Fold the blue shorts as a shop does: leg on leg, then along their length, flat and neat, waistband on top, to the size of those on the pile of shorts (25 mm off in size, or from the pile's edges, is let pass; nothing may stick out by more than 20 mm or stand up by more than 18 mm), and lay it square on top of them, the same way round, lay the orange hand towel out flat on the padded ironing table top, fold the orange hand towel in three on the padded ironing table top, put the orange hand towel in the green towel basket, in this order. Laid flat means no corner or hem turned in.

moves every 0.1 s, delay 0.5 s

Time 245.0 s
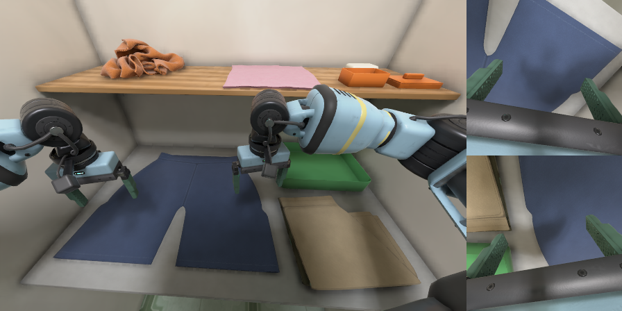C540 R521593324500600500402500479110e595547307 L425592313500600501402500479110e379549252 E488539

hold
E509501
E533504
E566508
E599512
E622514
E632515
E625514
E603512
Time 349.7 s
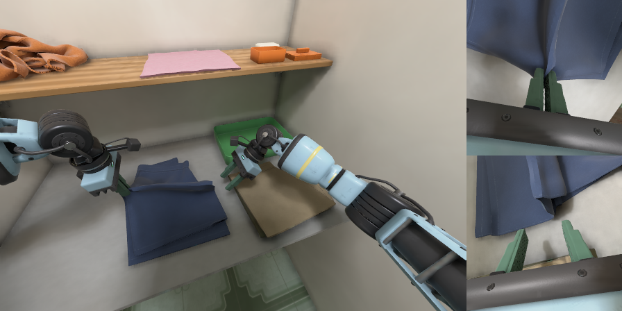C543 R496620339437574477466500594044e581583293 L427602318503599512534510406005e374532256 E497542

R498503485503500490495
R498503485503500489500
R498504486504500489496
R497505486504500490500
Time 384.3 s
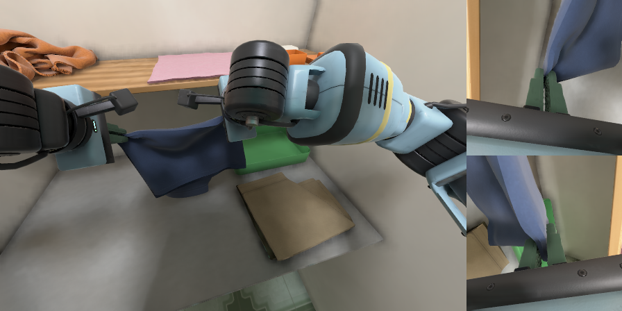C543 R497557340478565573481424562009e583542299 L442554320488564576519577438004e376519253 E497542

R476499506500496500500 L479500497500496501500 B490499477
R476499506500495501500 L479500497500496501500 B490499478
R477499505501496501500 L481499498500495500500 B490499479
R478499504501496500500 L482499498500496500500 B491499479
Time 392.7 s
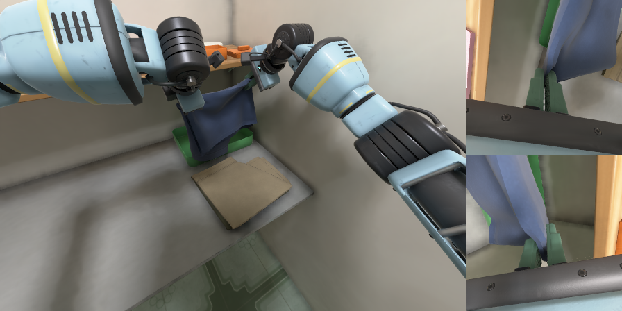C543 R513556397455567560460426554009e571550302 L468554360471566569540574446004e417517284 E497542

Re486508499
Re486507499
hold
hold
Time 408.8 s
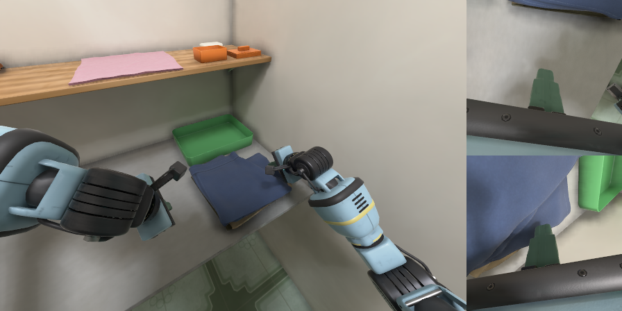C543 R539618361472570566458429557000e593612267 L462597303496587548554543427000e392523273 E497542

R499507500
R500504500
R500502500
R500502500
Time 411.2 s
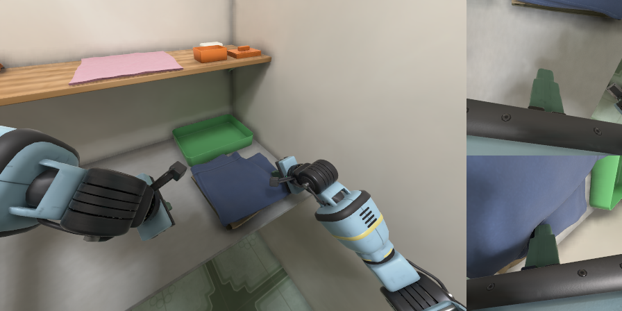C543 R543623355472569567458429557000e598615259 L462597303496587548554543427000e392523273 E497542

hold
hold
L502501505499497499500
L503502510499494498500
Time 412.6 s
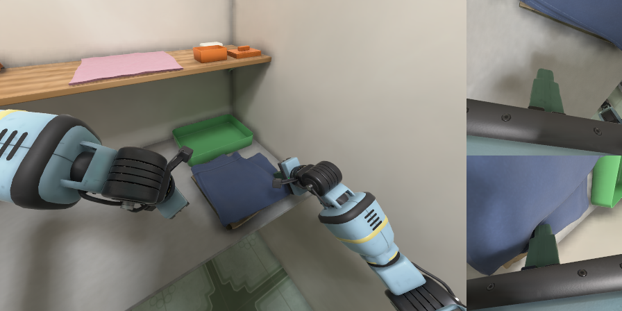C543 R544623354472569566458429557000e599615259 L466599314493590544571535439000e397526277 E497542

L507503522498488496500
L507504521498488496500
L508504522499487496500
L508504522499487495500
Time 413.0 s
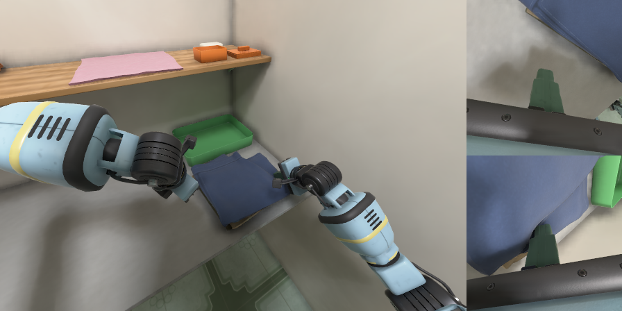C543 R544623354472569566458429557000e599615259 L468601323490591540583530452000e402528281 E497542

L508504523499487495500e514505507
L508504523498487496500e516505507
L508503522498487496500e518507508
L508503522499487496500e517508507
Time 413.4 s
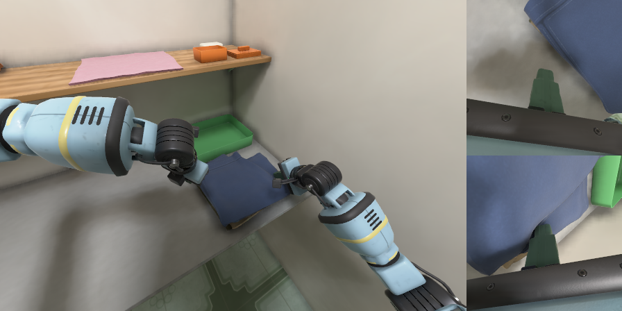C543 R544623354472569566458429557000e599615259 L471603332489593536592523468000e408531285 E497542

L507505521499488496500e517510507
L507503522499488496500e518507506
L507505520498488496500
L508503520499489496500
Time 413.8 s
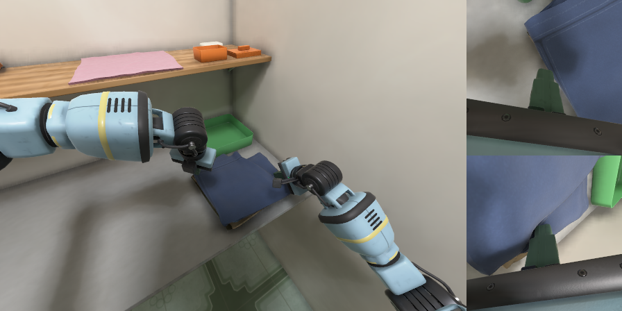C543 R544623354472569566458429557000e599615259 L475604342489595531598516487000e415534289 E497542

L507503519499489496500
L507504518499489497500
L506503517499490497500
L506503516499491497500
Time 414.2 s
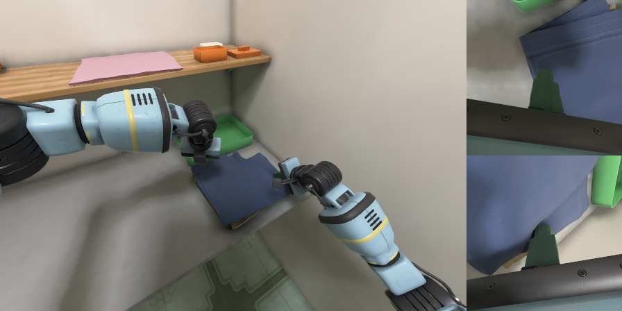C543 R544623354472569566458429557000e599615259 L478606352489596526599510506000e423538292 E497542

L506502516499492497500
L506502514499492497500
L505502513499493498500
L504502511500494498500
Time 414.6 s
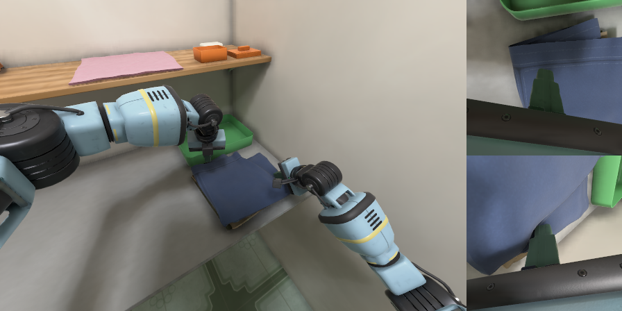C543 R544623354472569566458429557000e599615259 L480607360490597522597505522000e432542293 E497542

L502501507
L500501502500499500500
hold
hold
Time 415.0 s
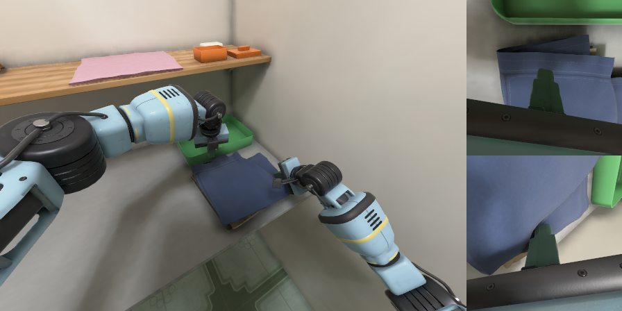C543 R544623354472569566458429557000e599615259 L483608366492598519594501534000e441546294 E497542

hold
R501503499
hold
hold
hold
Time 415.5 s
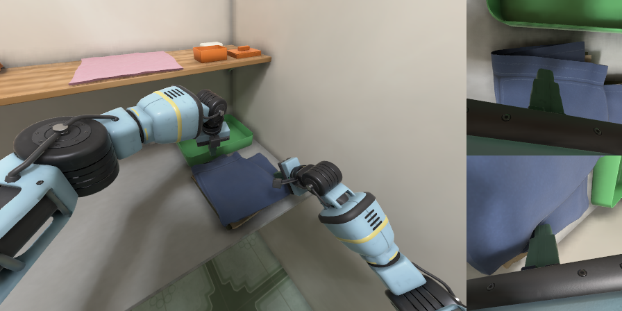C543 R544623354472569566458429557000e599615259 L483609367492598519593500537000e443547294 E497542

R502504499
R503504498
R505504497
R506504496
R507503496
R507504496
R507504496
R507503496
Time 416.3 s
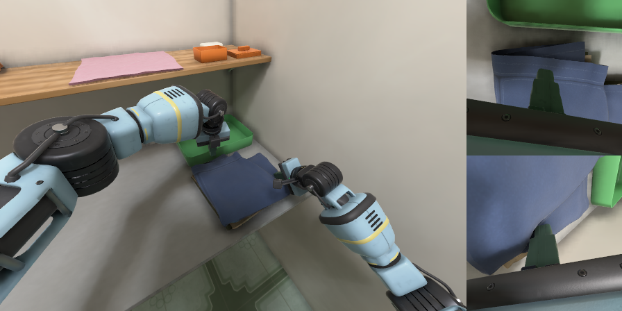C543 R545624354472569567458429556000e600615258 L483609367492598519593500537000e443547294 E497542

R506503496
R505504496
R505503497
R505503497
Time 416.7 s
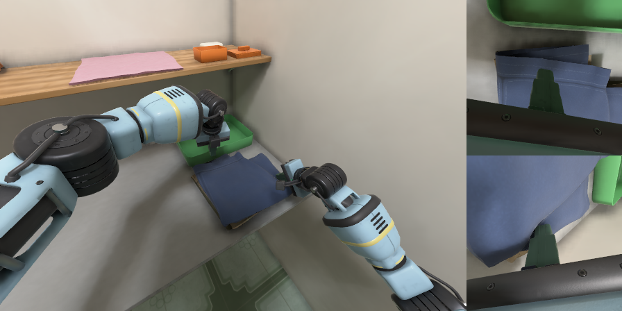C543 R547624352472569567458428556000e602615256 L483609367492598519593500537000e443547294 E497542

hold
R503503499
hold
hold
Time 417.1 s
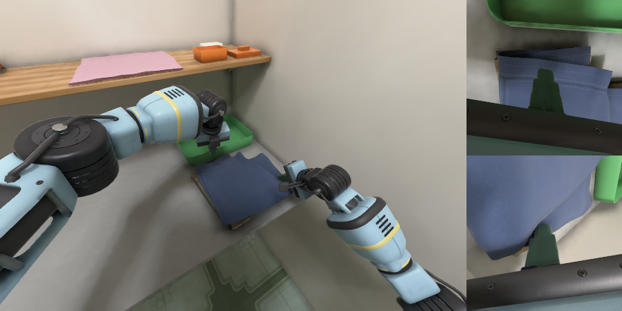C543 R548624351472569567458429556000e604615255 L483609367492598519593500537000e443547294 E497542

L504502502501501500500
L507503503502502500500
L509505503503503501500
L510505503504504501500
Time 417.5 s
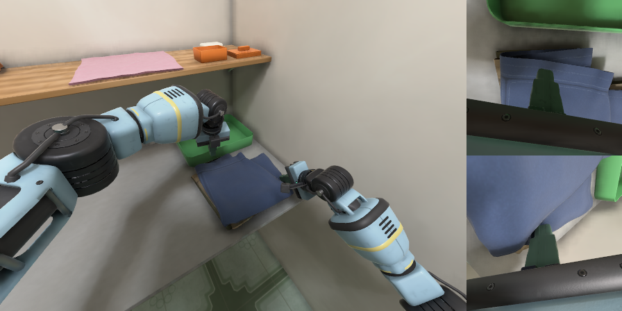C543 R549624350472569567458429556000e604615255 L483609367492598519593500537000e443547294 E497542

L512506504504505501500
L512507505504505501500
L513508504504505501500
L514507504505505501500
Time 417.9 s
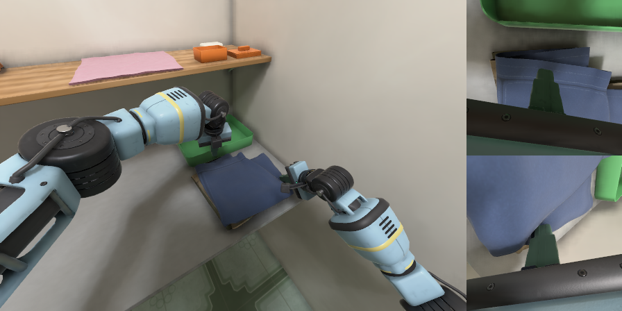C543 R549624350472569567458429556000e604615255 L486610368492597522594500534000e445547294 E497542

L514507505505505501500
L514508505505505501500
L513507505505505501500
L513506504504505501500
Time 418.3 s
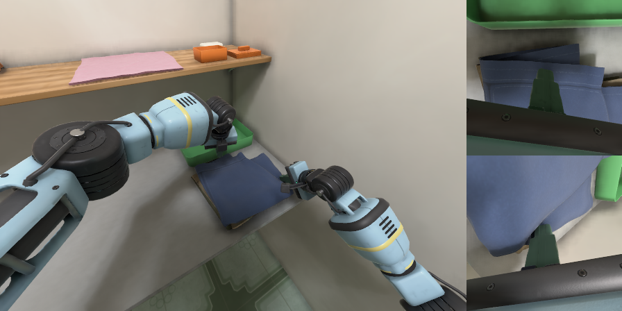C543 R549624350472569567458429556000e604615255 L491613370493596528596499527000e448549294 E497542

L512506504504505501500
L510506503504504501500
L510505503503503500500
L508504503502503500500
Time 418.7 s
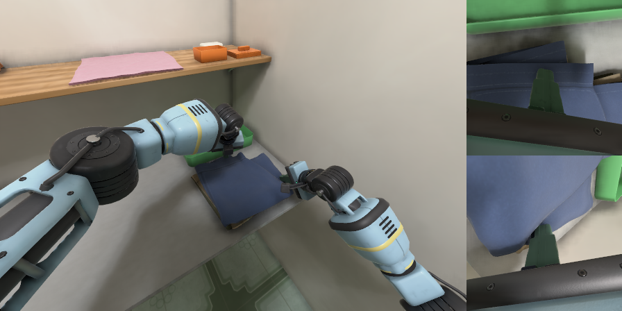C543 R549624350472569567458429556000e604615255 L497616372494593535598499519000e452551294 E497542

L504502502
hold
L501501500501500500500
hold
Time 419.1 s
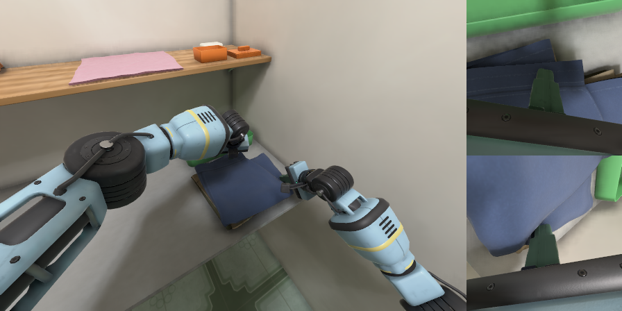C543 R549624350472569567458429556000e604615255 L501618374495591541599500513000e456553293 E497542

hold
hold
L500503500
L500506500
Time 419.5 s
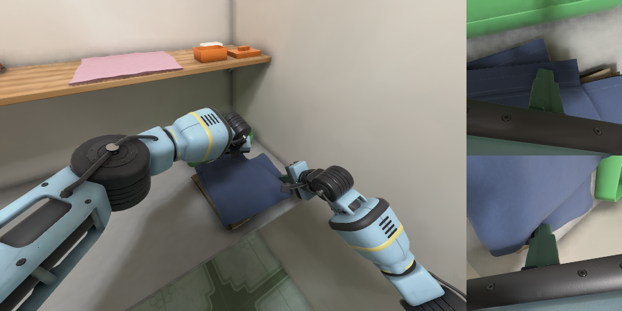C543 R549624350472569567458429556000e604615255 L503619374496591542599500511000e456554293 E497542

L500507500
L501506500
L501505501
L500504501
L500503500
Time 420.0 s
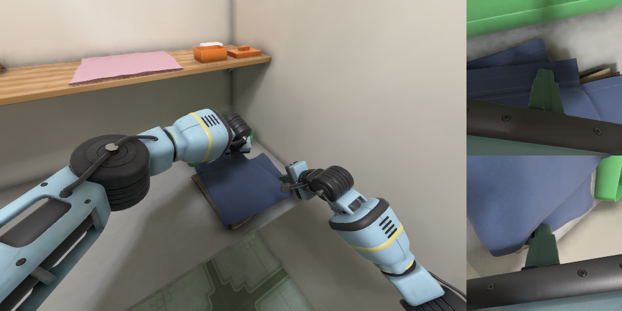C543 R549624350472569567458429556000e604615255 L502620374496590542599500511000e456554293 E497542

L500502500
L500502500
hold
L500502500
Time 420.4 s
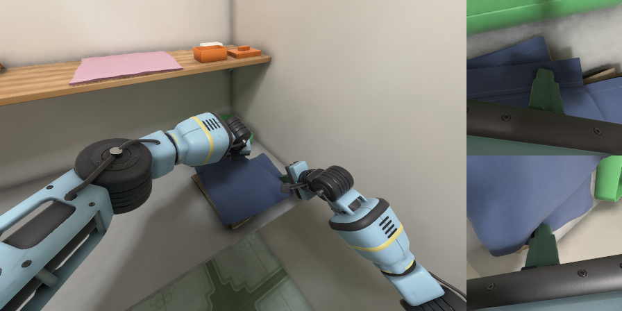C543 R549624350472569567458429556000e604615255 L503622374496590542599500511000e457556293 E497542

L500502500
L498502501
L496502502
L495502502
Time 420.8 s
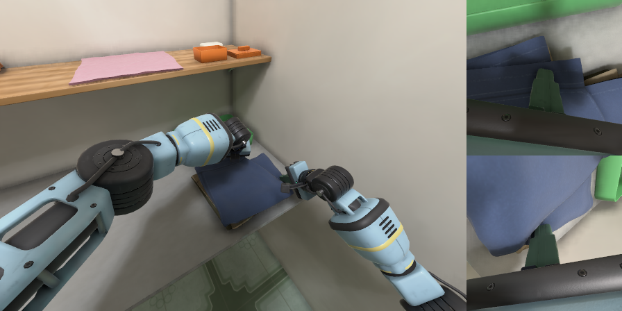C543 R549624350472569567458429556000e604615255 L502623374496590543599500511000e457556293 E497542

L494502503
L492501503
L491501504
L491502504
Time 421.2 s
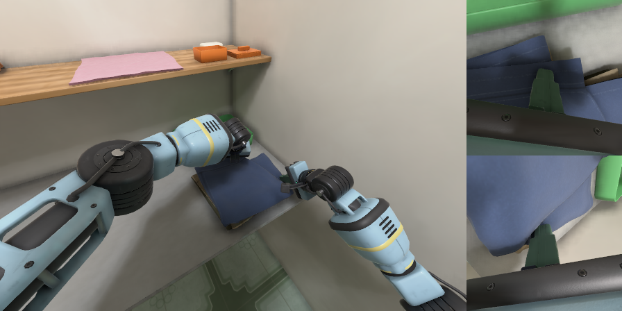C543 R549624350472569567458429556000e604615255 L502624374496590543599500511000e457557293 E497542

L491502504
L491501504
L491501504
L491502504
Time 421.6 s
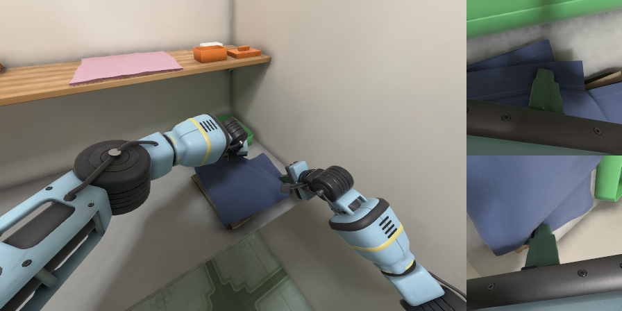C543 R549624350472569567458429556000e604615255 L499623375496590542599499511000e455556293 E497542

L492502504
L493501504
L493501503
hold
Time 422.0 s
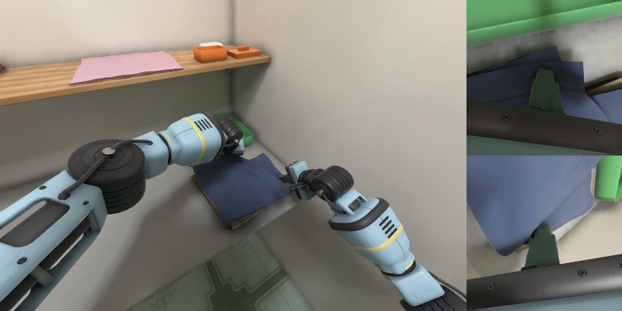C543 R549624350472569567458429556000e604615255 L496623376496590542599499511000e453556294 E497542

hold
hold
hold
R501499500500500500500
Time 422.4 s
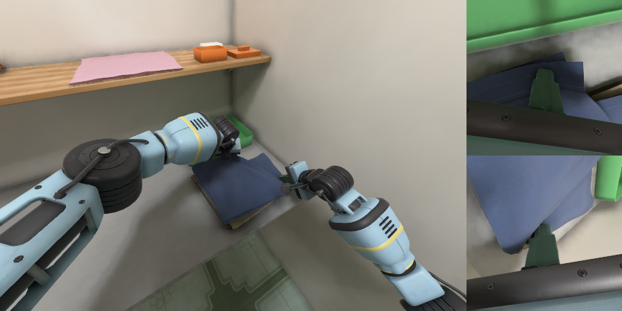C543 R549624350472569567458429556000e604615255 L494623377496590542599499511000e451556294 E497542

R501497500
R500495500499501499500
R499492499
R497490496
R496489493
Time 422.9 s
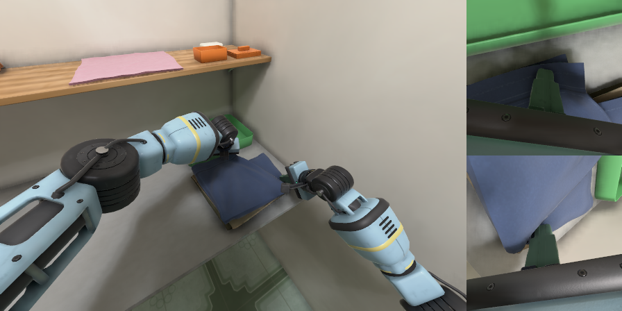C543 R549623350472569567458428556000e604615254 L493623377496590542599499511000e451556294 E497542

R494490488
R492494484
R491499485
R491503489
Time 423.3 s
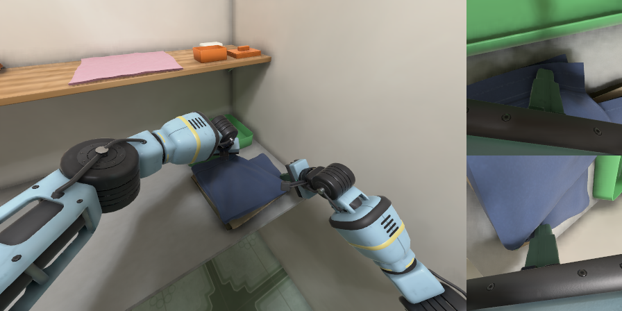C543 R549620349473570566458429557000e604614256 L493623377496590542599499511000e451556294 E497542

R492505491
R493506493
R496505496
R499502499
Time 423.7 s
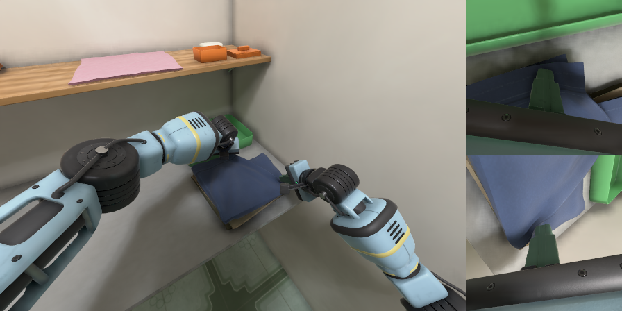C543 R546617343473570566458429557000e604615255 L493623377496590542599499511000e451556294 E497542

hold
hold
hold
hold
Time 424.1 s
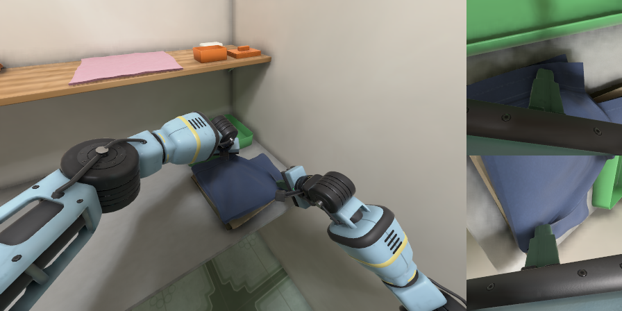C543 R543619340473570566458429557000e603616253 L493623377496590542599499511000e451556294 E497542

R500502500
R500506500
R499509500
R499509500
R500507500
R500506500
hold
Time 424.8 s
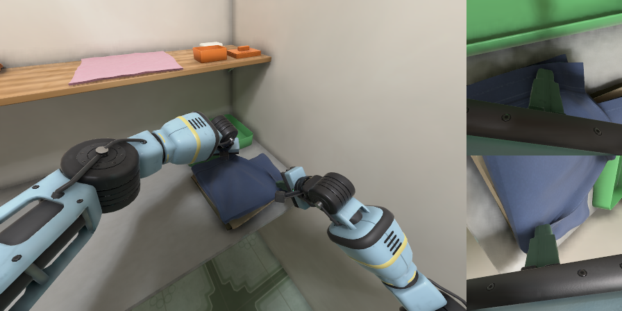C543 R543620340473570566458429557000e604616252 L493623377496590542599499511000e451556294 E497542

hold
R501503500
hold
R501504500
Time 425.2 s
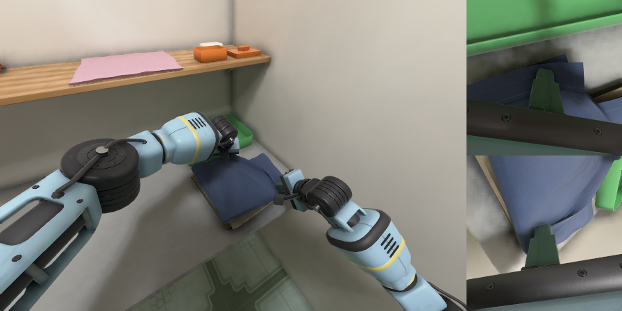C543 R543623340473569567458429557000e604617251 L493623378496590542599499511000e451556294 E497542

R502504501
R503503503
R504503504
R504504504
R505503504
R505503505
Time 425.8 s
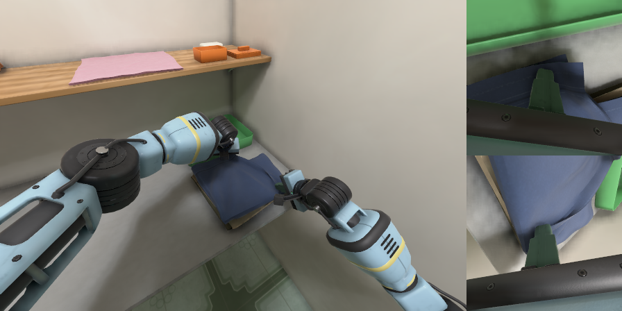C543 R543623340472569567459429556000e604617251 L493623378496590542599499511000e451556294 E497542

R505503506
R505503506
R505503505
R504503505
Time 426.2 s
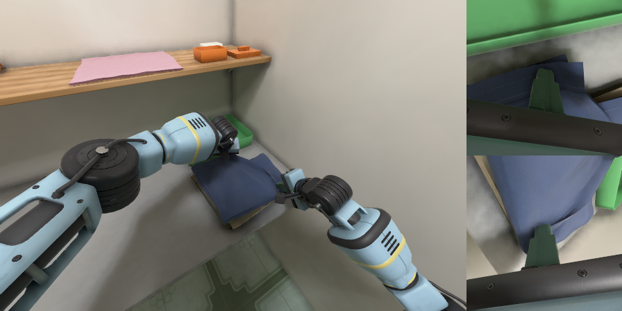C543 R544623342472569567458429557000e604616252 L493623378496590543599499511000e451556294 E497542

R504503504
R504503503
R503503503
hold
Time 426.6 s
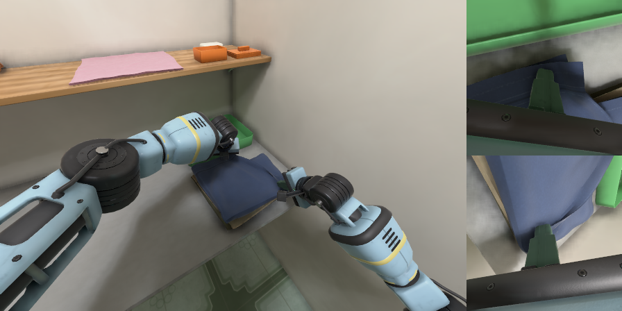C543 R546623343472569566458429557000e605616252 L493623378496590543599499511000e451556294 E497542

hold
R501501501 L500499501
R502499501 L500496501
R502496502 L500494501
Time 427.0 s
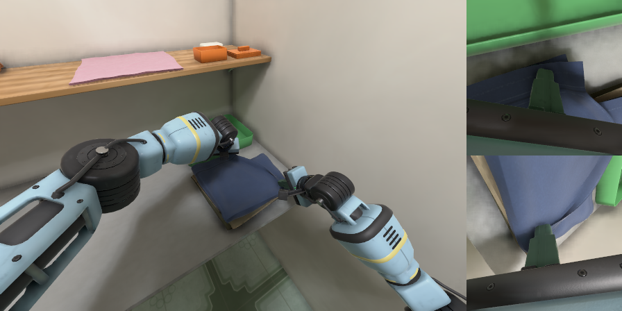C543 R546623344472569566458429557000e605615252 L493623378496590543599499511000e451556294 E497542

R501494502 L500493501
R500492501 L500492500
R500491500 L500492500
R500490500 L500492499499499500500
R499490501500499500500 L499492498
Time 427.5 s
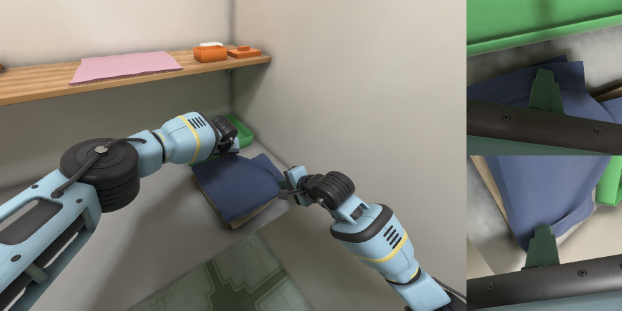C543 R547622344472570566458429557000e606615253 L493622378495590542599500511000e450555294 E497542

R498490502 L496491496499497500500
R497490503499499501500 L492492494498495500500
R495489505 L488493490497495499500
R494489507499499501500 L485493488497494499500
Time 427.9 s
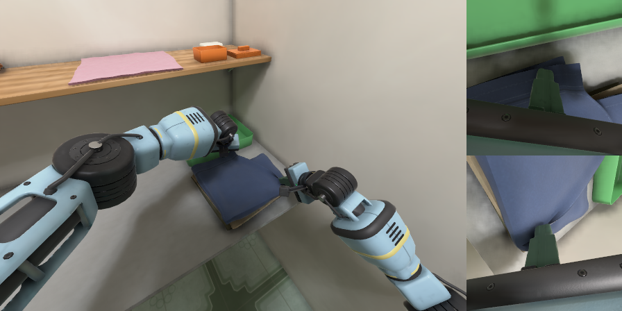C543 R547619344473570566458429557000e606614255 L492619378495590542599500511000e450553294 E497542

R492489507499498501500 L482492486497493500500
R492490508499498501500 L481494484496494500500
R492490509499498501500 L480494483496494499500
R492491509 L480495483496493499500
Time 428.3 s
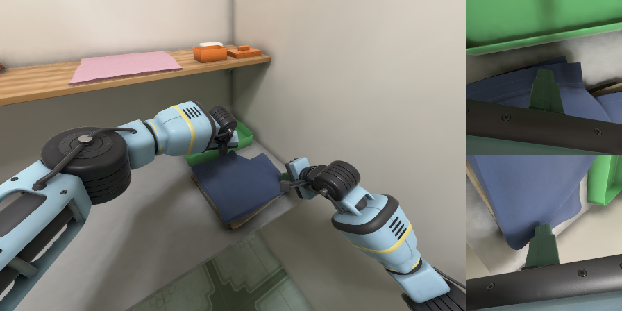C543 R546614345471570565458429557000e605612259 L490615375493591540599500517000e445550294 E497542

R492491509500499501500 L480495484497494499500
R492491509499499501500e490497510 L480495484497495500500
R493492508499499501500e490498510 L482497485498496500500
R494494506500499501500 L485498487498496500500
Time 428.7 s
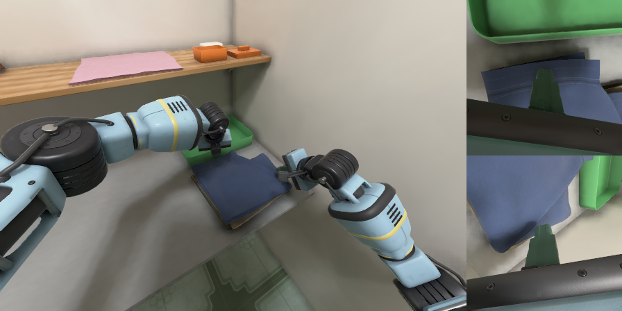C543 R542609349469571564458430557000e602610264 L482612369491593535597500526000e434545294 E497542

R496497504 L491499492
hold
hold
hold
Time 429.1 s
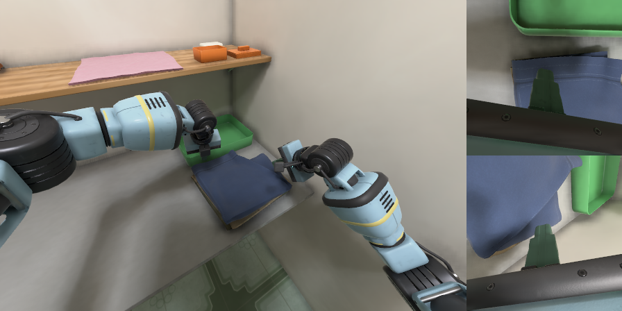C543 R539605353466571562458430557000e598608269 L473610362489595530594500534000e424542292 E497542

R496501504499500500500 L499501500
R491502508 L499503499
R488503511499500499500 L499504499499500499500
R487503513498499499500 L499504499
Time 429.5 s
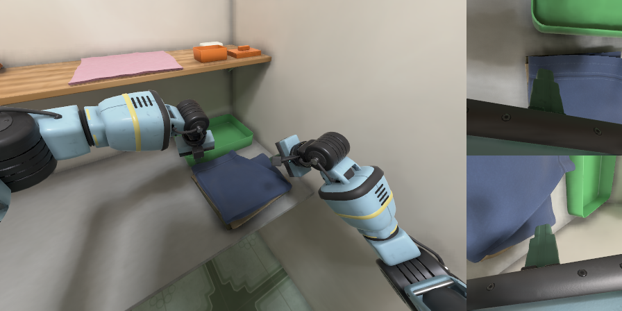C543 R537604354466570562458429557000e597607270 L470609359488595529593501537000e421541291 E497542

R485503514 L499504499
R484504515499500499500 L500505499499500500500
R482505516498500499500 L500505499
R482504517498500499500 L499505499
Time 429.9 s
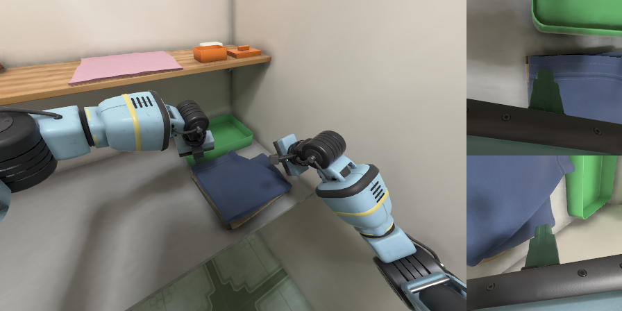C543 R535605357466571561458430558000e594606273 L470610358488595528593501537000e421542291 E497542

R481504517498499499500 L498505498499500499500
R480504517498499499500 L499505498
R481504517e477491511 L500505499
R482504517498500500500 L500506499499501500500
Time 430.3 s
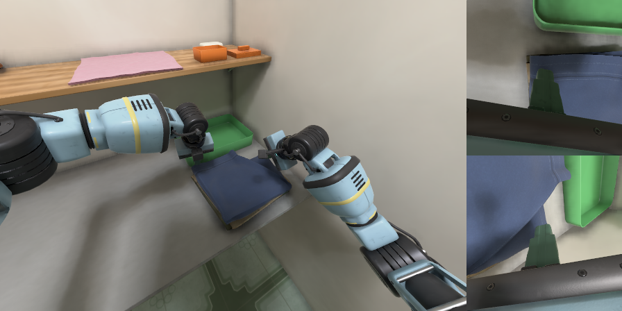C543 R528606363466573559456432559000e587603279 L470612358489596527593501537000e421543291 E497542

R483504517498500499500 L499505498
R483504516499500499500e486485512 L499505498
R485503514499499499500e490483512 L499504499499500499500
R487503513e489485510 L499504499
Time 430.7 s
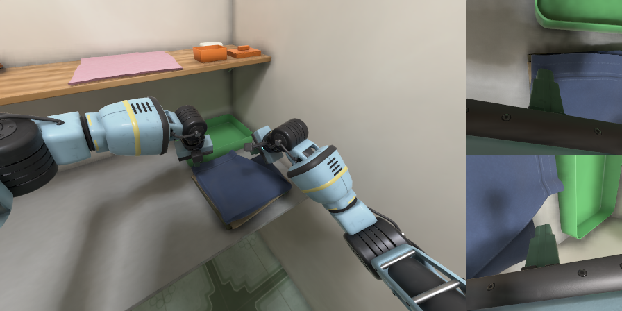C543 R520608371467576556455435561000e578599284 L469614357490596526593500537000e420544291 E497542

R488503511499500500500 L499503499
R489503509498500500500 L499503499
hold
R499500501
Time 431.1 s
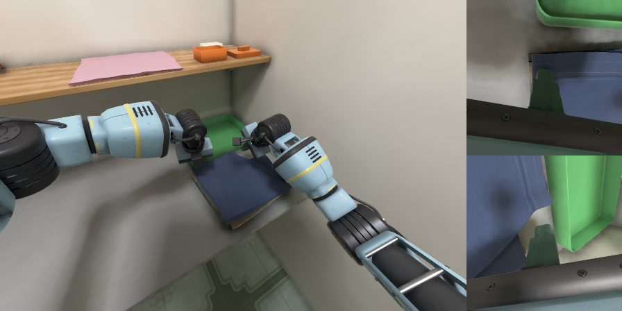C543 R512610378467578554454437563000e571593290 L469616357490596525593500536000e420545291 E497542

hold
hold
L500501500
L500506500
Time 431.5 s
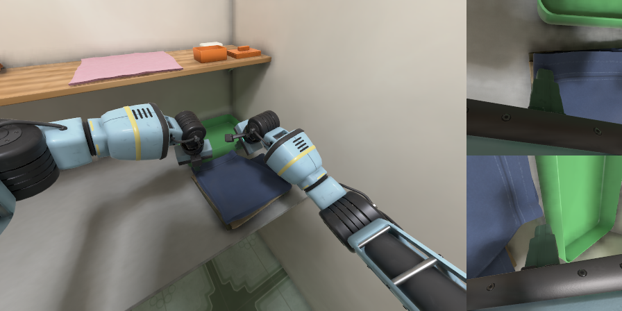C543 R507612383467579552453439564000e565588292 L469618356491597524593500536000e420546291 E497542

L500510500
L500512500
L500511500
L500510500
L500509500
